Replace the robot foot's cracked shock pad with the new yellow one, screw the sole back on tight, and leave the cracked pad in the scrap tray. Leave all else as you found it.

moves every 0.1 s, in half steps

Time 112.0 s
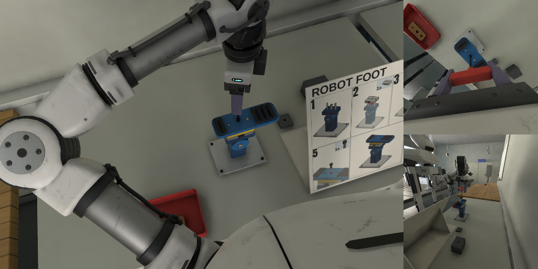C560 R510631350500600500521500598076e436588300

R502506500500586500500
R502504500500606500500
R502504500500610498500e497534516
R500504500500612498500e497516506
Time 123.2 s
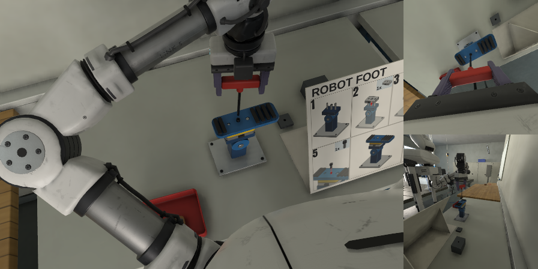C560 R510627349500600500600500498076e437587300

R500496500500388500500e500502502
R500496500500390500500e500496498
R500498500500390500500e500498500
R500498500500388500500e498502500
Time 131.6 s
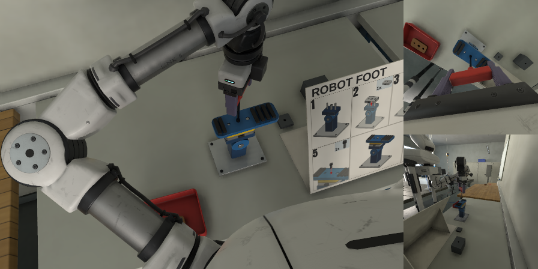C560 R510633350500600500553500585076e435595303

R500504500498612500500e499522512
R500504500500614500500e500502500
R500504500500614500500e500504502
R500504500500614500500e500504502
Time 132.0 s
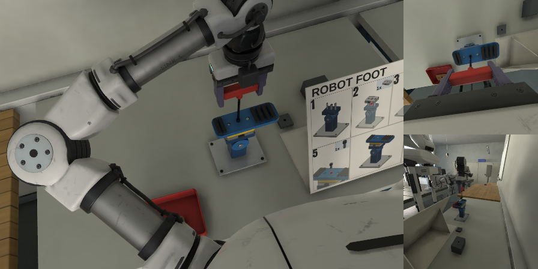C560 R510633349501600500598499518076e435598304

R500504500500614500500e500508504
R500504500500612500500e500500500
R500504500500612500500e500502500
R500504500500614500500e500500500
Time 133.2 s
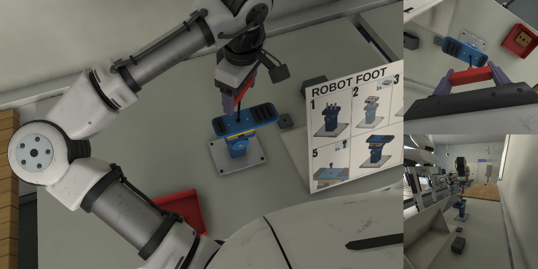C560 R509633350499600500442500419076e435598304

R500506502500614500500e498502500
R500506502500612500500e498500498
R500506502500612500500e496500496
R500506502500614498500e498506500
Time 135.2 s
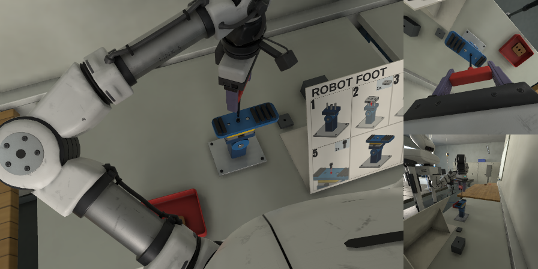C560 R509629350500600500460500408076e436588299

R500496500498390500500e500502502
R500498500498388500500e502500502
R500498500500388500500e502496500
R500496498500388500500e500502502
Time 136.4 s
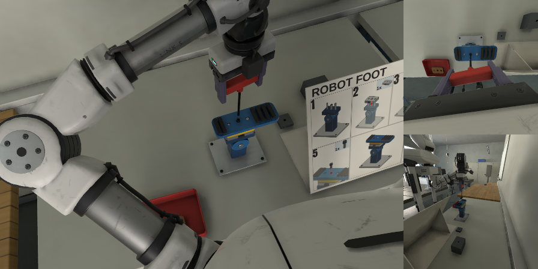C560 R510627350500600500584500554076e437587300

R500496500500388500500e500500500
R498496500500388500500e498504502
R498496500500396498500
R500498500500434500500
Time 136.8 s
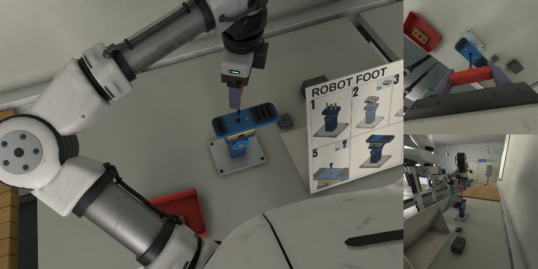C560 R510626350501600500523500597076e437586299

R500500500500476500500
hold
R500500502500500500500
R500500500
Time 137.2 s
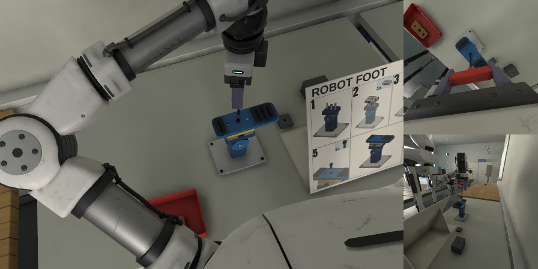C560 R510627350501600500519500598076e438584298

R502512498500496500500e495522512
R500526500500494500500e490542519
R500526500500496500500e491534515
R500518500
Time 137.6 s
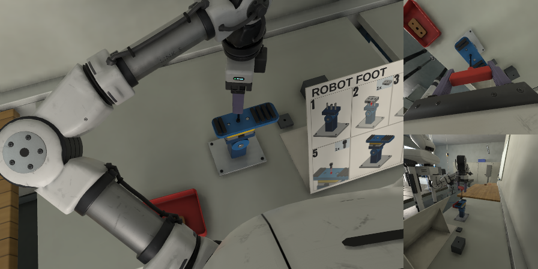C560 R510631350501600500516500599076e436590301

R500514498
R500514500500506500500
R498510500500544500500e495520508
R500510500500586500500e495530514
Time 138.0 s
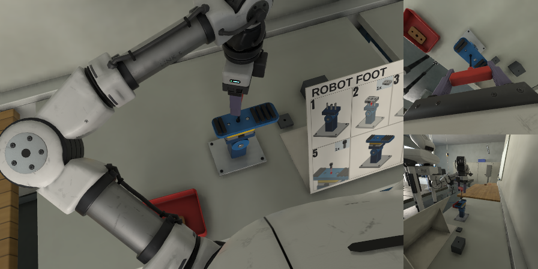C560 R510632350501600500536500593076e436592302

R500512500500608500500e496542520
R500512502500614500500e498538520
R500512502500614500500e497520508
R500512502500612500500e500510504
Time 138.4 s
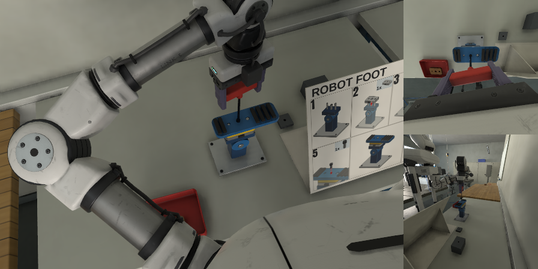C560 R510632349500600499593500538076e435598305

R500512500500612500500e498502498
R500512502500612500500e498504500
R500512500500614500500e496502498
R500512500500614500500e496500496
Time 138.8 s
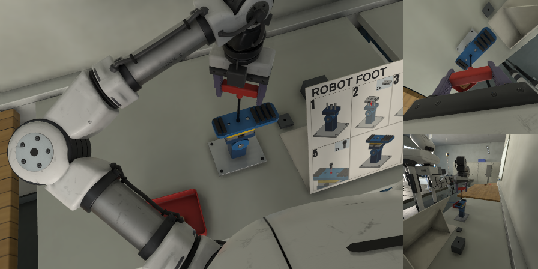C560 R510632349500600499595500468076e435597305

R500512500500612500500e498506500
R500512502500612500500e498502498
R500512502500614498500e496506498
R498510500500614500500e498502498
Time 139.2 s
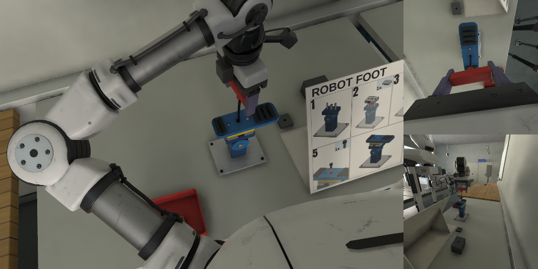C560 R510633349500600500531500405076e435598304

R500504500500612500500e500508504
R500506500500612500500e500506502
R500506500500612500500e498500498
R500506500500612500500e498502500
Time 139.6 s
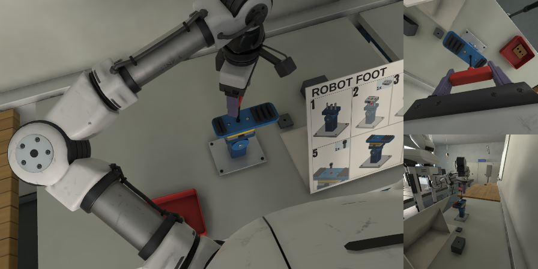C560 R509633349500600500461500408076e435598304

R500506502500612500500e498498498
R500506502500612500500e498502500
R500506502500612500500e498500498
R500506502500614500500e496500496
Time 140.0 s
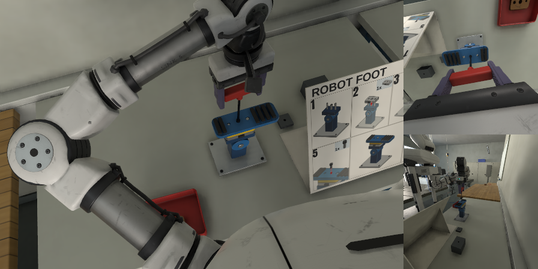C560 R510633350499600500403500475076e435598304

R500506502500614500500e498506500
R500506500500612498500e498500498
R500506500500612498500e500510504
R502504500500604500500
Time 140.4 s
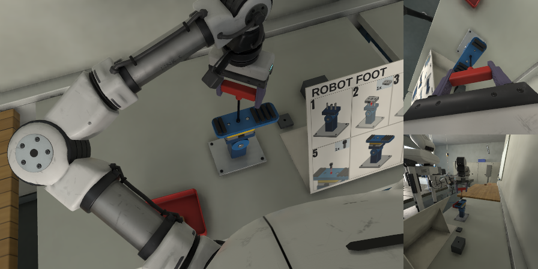C560 R510633350500600501415500553076e435598304

R502494502500568500500e501524514
R502484502500520498500
R500482500500460498500
R500488500502414500500e500456476
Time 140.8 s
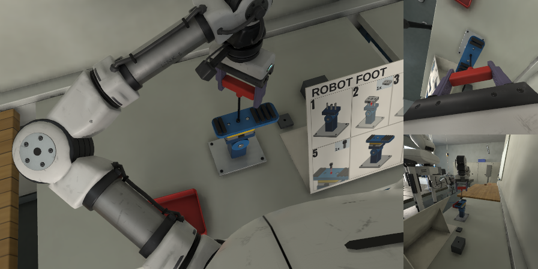C560 R510631350500600500414500552076e436599306

R500496500500392500500e503450472
R500496500500388500500
R500496498500388500500
R500496500500390500500e503478488
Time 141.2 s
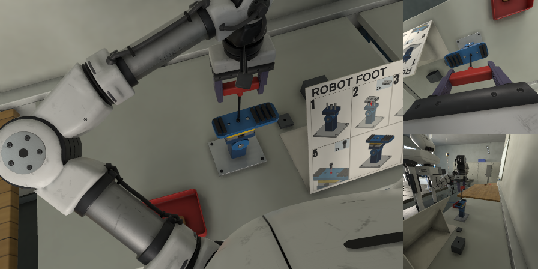C560 R510630350500600500404500473076e436589300

R500498500500390500500e501488492
R500498500500390500500e500494496
R500496498500388500500e500504502
R500496498500388500500e500500500
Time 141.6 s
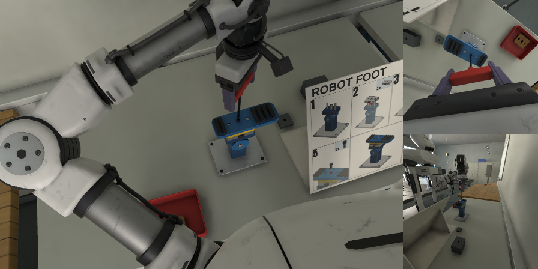C560 R510629350500600500454500411076e437588299

R500498500500388500500e500496498
R500498500500390500500e500504504
R502496500500390500500e502500502
R500496502500388500500e502496500
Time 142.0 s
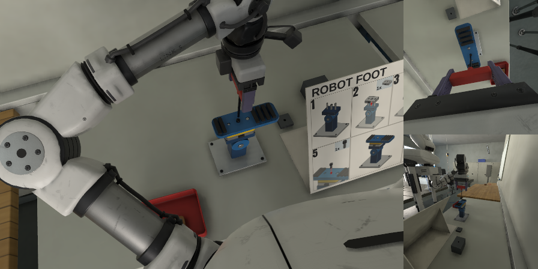C560 R510629349499600500533500406076e437588300

R500496500500388500500e500504504
R500498500500388500500e500500500
R500498500498388500500e502496498
R500496500498388500500e500502502
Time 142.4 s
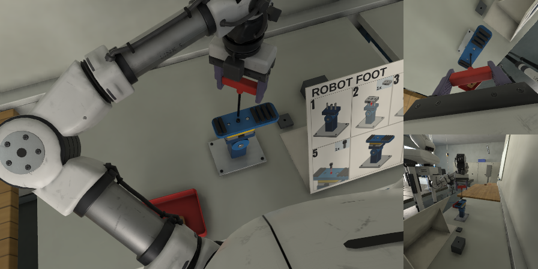C560 R510628349500600499592500460076e437587299

R502496500500390500500e500498500
R500498500500390500500e500496498
R500498500500388500500e498504502
R500496500500388500500e500498498
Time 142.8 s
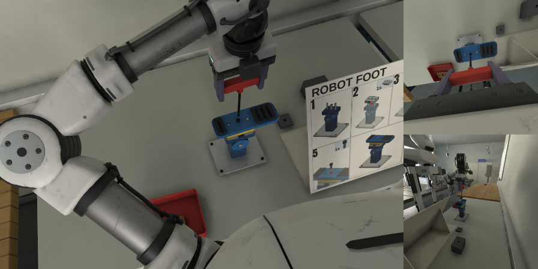C560 R510628349500600499592500539076e437587300

R500496500500390500500e500500500
R500496500500388500500e500494496
R500496500500388500500e500498498
R500498500500396500500
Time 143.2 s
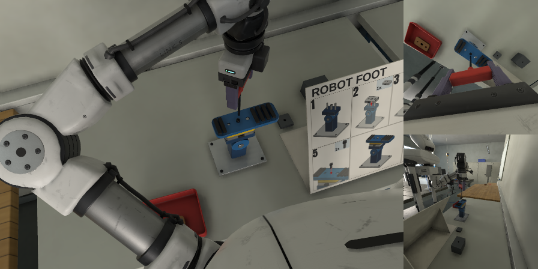C560 R511627350500600500543500590076e437586299

R500498500500434500500e503486490
hold
hold
R500500502500500500500
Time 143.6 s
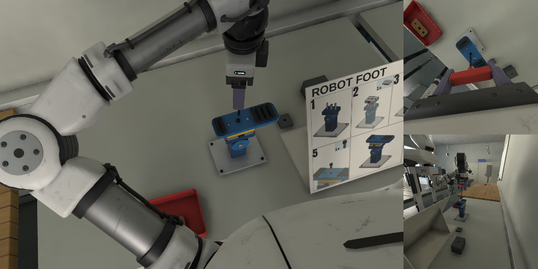C560 R510627350501600500516500599076e438585298

R500502500
R500514500500498500500
R500524500
R500524500
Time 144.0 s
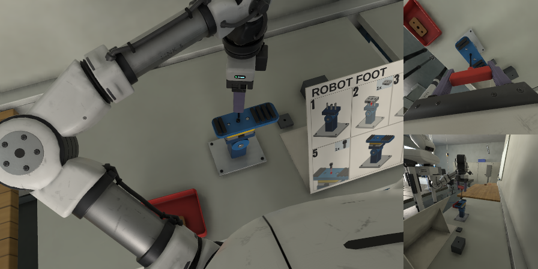C560 R511630350501600500515500599076e437585298

R500518500
R500516500
R500514500500506500500
R500510500500544500500
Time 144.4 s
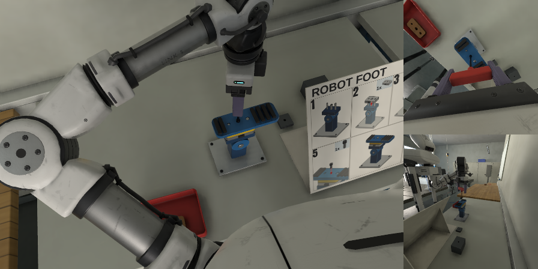C560 R510633350500600500520500598076e437587299

R500506500500584498500
R500504500500604498500e491554527
R500504500500610500500
R502504500500610500500e499522512
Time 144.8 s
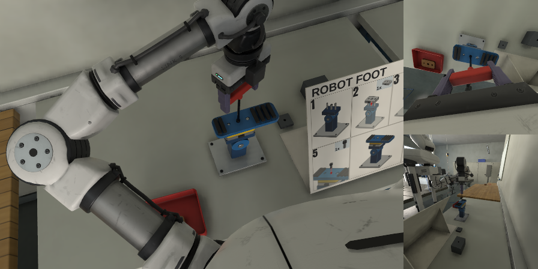C560 R510633349500600500581500558076e435597304

R500504500500610500500e500506502
R500504500500610500500e498500498
R500504500500608500500e500510504
R500504500498594500500e500496498
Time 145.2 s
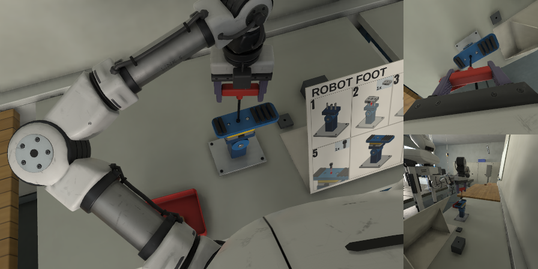C560 R510633349500600500599500486076e435598304

R500504500498576500500
R500504500500566500500e499510506
R500504500500566500500e500496498
R500504500500566500500e500498498
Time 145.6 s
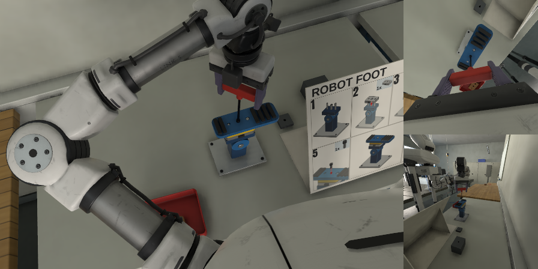C560 R510633349500600500582500442076e435598304

R500504500500566502500e500508504
R500504500500566502500e500496498
R500504500500566500500e500496498
R500504500500566500500e500508504
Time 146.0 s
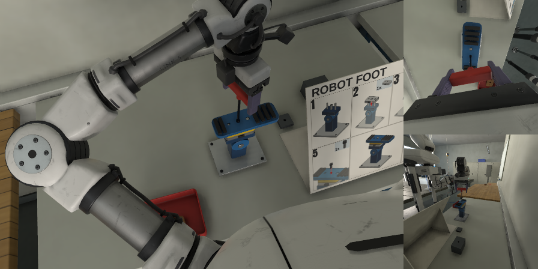C560 R510633349500600500549500413076e435597304

R500504500500562502500e502494498
R500504500500542502500e501488494
hold
hold
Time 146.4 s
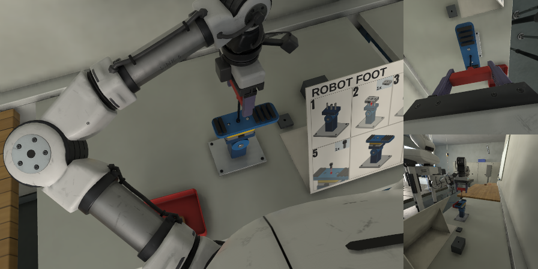C560 R510633349500600500529500404076e435596303

hold
R500504500500498502500
R500502500500490502500
R500488500
R502468502500494500500e508476497
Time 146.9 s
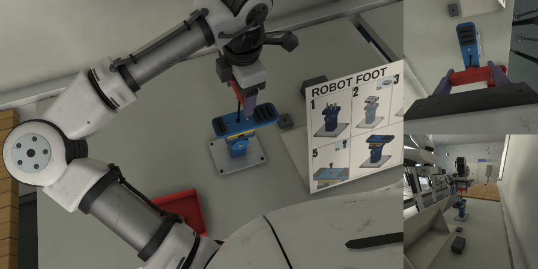C560 R510633349500600499533500406076e435595303

R511446509500490500500e520462502
R525442516502478500500
R543456532500454500500
R558474543500434500500e556470545
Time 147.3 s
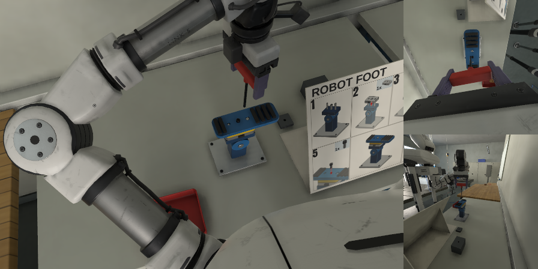C560 R515622353500600500550500413076e442586305

R562492544500422500500e555490555
R560506542500418500500e551504555
R558518541500416500500e550506549
R558528541500416500500e548512547
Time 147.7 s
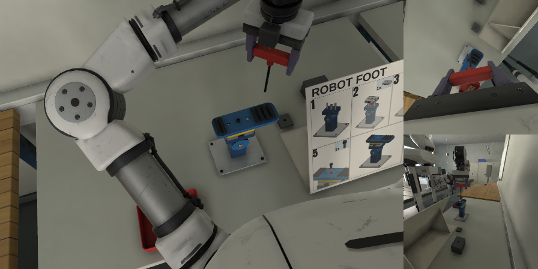C560 R528623362500600499590500456076e453586317

R557532539502418500500e547506538
R555534539502418500500e545518540
R553536537502416500500e545518538
R553540537500416498500e545514534
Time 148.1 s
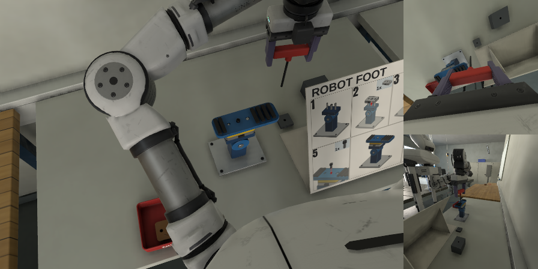C560 R538629370500600499600500508076e464589326

R553542539502418498500e545524536
R553542537502418500500e547526534
R553542537500416500500e552514527
R551542537500416498500e552504521
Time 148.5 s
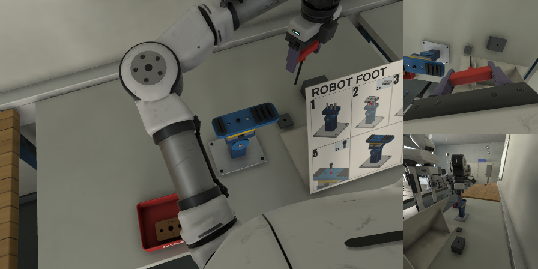C560 R550638378500600499577500563076e475592333

R551542535502416500500
R551540535502416500500
R553540537502418498500
R553542539500420498500e562512520
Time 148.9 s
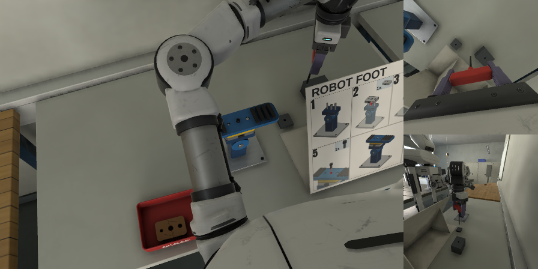C560 R562648387500600500519500598076e486595337

R557544539500428500500
R557544539502440500500
R545536532502462500500
R530524523502484500500
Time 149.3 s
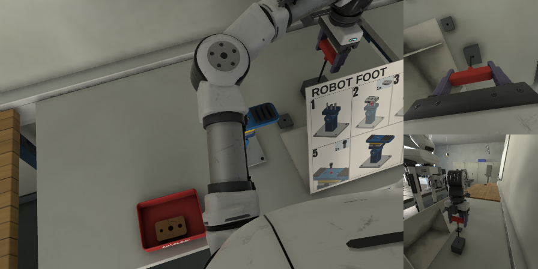C560 R573656394500600500478500597076e501599341

R515512511
R506504503500500498500
hold
hold
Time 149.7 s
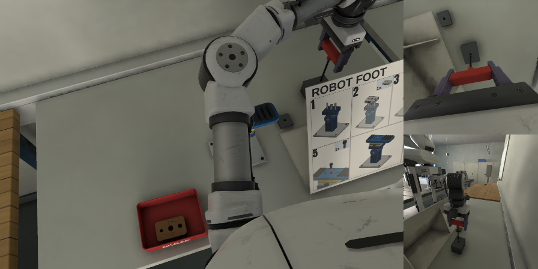C560 R575659396501600500474500597076e503601342

R500512500
R502528500
R500534498e500510504
R500534498e498508502
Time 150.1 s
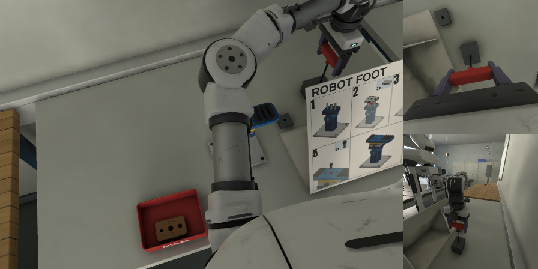C560 R576662396501600500474500597076e502603342

R498542500e498514504
R498564500
R498574502
R498568504
